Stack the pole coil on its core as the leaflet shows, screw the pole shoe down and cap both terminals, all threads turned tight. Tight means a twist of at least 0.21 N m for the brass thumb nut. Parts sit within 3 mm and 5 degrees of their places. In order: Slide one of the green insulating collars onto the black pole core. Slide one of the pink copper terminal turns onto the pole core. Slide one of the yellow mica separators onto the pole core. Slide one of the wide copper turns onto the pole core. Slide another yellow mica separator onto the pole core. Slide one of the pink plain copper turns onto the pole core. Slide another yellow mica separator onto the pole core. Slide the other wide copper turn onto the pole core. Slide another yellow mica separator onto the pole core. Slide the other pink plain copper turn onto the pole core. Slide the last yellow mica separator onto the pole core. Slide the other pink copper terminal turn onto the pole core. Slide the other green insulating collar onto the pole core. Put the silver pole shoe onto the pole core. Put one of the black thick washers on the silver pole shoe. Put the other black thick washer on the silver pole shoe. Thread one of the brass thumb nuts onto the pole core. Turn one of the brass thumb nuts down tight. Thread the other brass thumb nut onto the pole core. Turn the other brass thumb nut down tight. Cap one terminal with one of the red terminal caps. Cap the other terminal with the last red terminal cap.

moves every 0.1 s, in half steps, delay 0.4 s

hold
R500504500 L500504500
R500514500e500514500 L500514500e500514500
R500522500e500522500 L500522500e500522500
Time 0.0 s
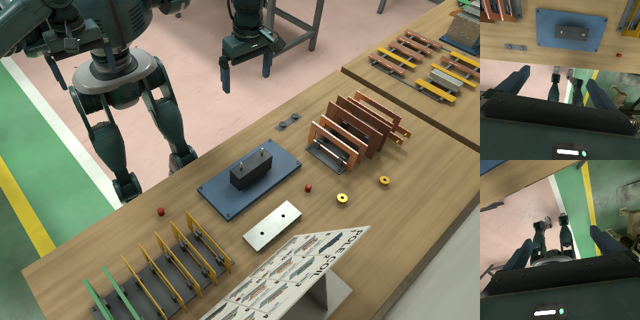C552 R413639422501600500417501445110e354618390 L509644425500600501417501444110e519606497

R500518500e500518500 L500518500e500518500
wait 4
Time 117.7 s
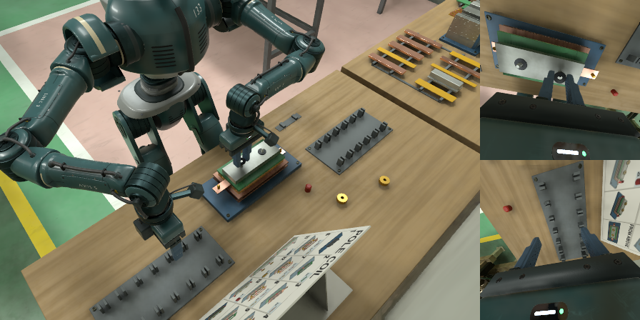C552 R464682335500600501566501425078e394638361 L506691399500600501425501434023e550646458

hold
L503500500500502500500
L503504500
L502508501
L500510500
L500512500
L500512500
L500510500
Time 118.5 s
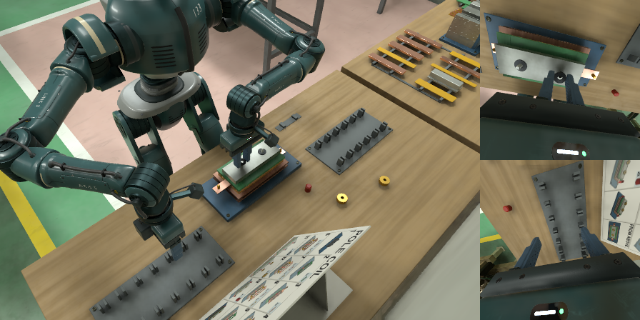C552 R464682335500600501566501425078e394638361 L506691399500600501425501434023e551646459

hold
hold
hold
L500504500
L500508500500500500515
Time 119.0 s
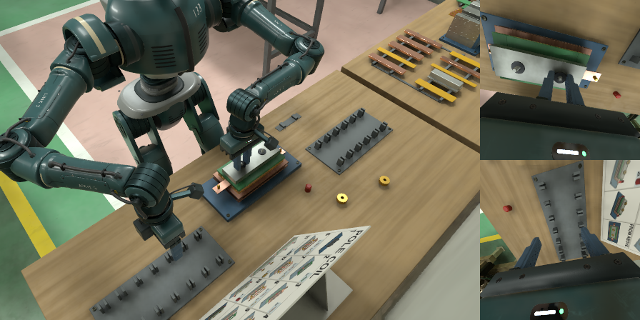C552 R464682335500600501566501425078e394638361 L506694399500600501425501434023e550647459

L501506498500500500513
hold
hold
hold
hold
hold
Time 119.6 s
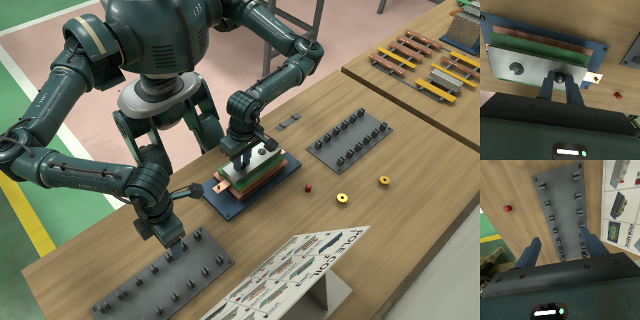C552 R464682335500600501566501425078e394638361 L506695399500600501425501434023e550648459

hold
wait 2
L502494501
L506466502500498500500
L516444506500496500510
L548462521500492500500
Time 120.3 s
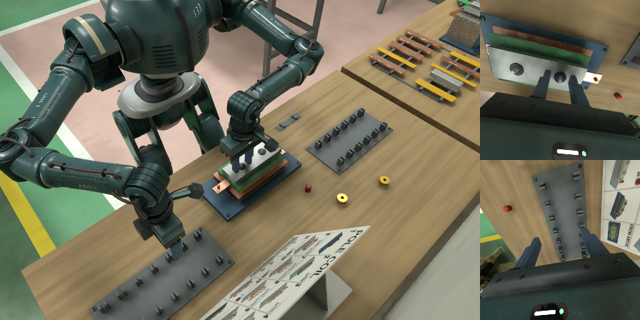C552 R464682335500600501566501425078e394638361 L506695399500600501425501434036e550648459

L586494536500486500500
L608514544500480500500
L613520544500480500500
L615522545500480500500e545502579
L615520545500480500500e539496580
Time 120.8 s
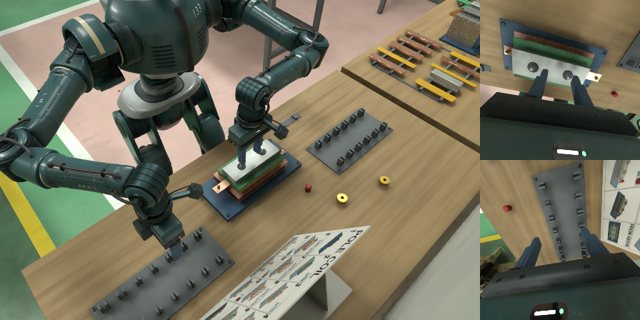C552 R464682335500600501566501425078e394638361 L520688404500600501430501428046e557645465

L616520547501478498500
L616522547501480498500
L616520547500480500500
L615520545500480500500
L615520545500478500500
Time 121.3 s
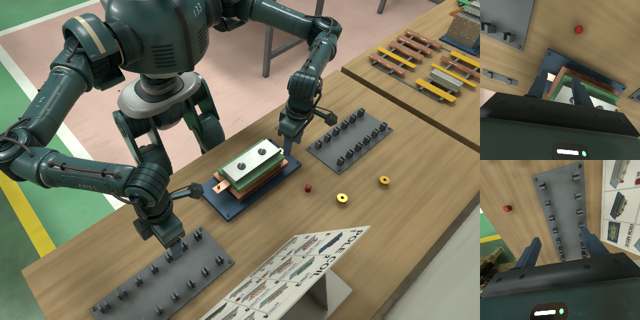C552 R464682335500600501566501425078e394638361 L551693417500600501446501416046e568646487

L615522548501478498500
L615520548501480498500e505494537
L613520544498480499500e504492525
L609522540498480499500
L596524536500484500500
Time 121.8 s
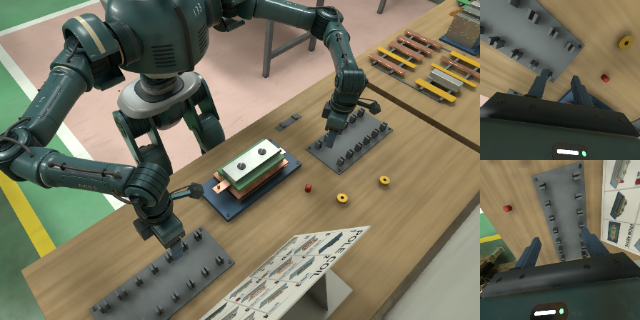C552 R464682335500600501566501425078e394638361 L580699428500600501462501408046e572647503

L557514521501490498500
L519504506
hold
hold
B500500499
